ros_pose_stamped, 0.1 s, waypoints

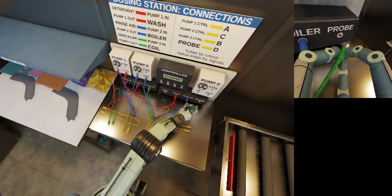R 713 -277 983, 84 -46 -29, -53 -80 -29, 12, tips 0 -15 146, 11 6 145, -12 7 146. Base. Camera 199 -141 1909, 44 20 -88, 38 -93 -2
pose: {position: {x: 0.7130, y: -0.2772, z: 0.9825}, orientation: {x: 0.740, y: -0.314, z: 0.592, w: 0.056}}
gripper: {position: 0.0117}
thumb: {thumb_x: 0.0000, thumb_y: -0.0146, thumb_z: 0.1460}
index: {index_x: 0.0107, index_y: 0.0062, index_z: 0.1452}
middle: {middle_x: -0.0125, middle_y: 0.0074, middle_z: 0.1464}
base: {forward: 0.0000, left: 0.0000, turn_left: 0.000}

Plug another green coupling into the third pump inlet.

pose: {position: {x: 0.6613, y: -0.2919, z: 0.9812}, orientation: {x: 0.750, y: -0.324, z: 0.543, w: 0.195}}
gripper: {position: 0.0000}
thumb: {thumb_x: 0.0000, thumb_y: -0.0091, thumb_z: 0.1436}
index: {index_x: 0.0046, index_y: 0.0030, index_z: 0.1420}
middle: {middle_x: -0.0039, middle_y: 0.0021, middle_z: 0.1422}
base: {forward: 0.0001, left: -0.0001, turn_left: 0.000}
